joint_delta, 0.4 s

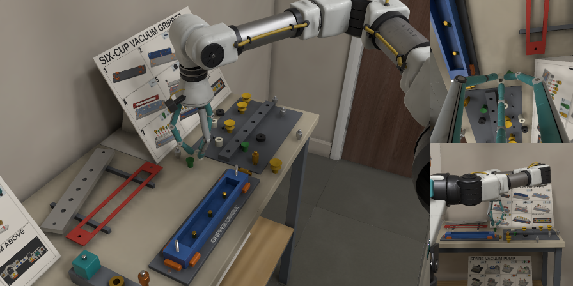R joints 109 59 -103 113 94 -85 90, 576 -296 55, 1 0 -100, 81 -59 1, 17, tips 0 -16 198, 12 7 198, -13 8 199. Torso joints 255. Base. Camera 149 383 659, 39 -71 -59, -88 -47 -2

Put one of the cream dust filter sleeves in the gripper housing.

R506449518612517500635485t500506498i491496497m508495497 B500500500
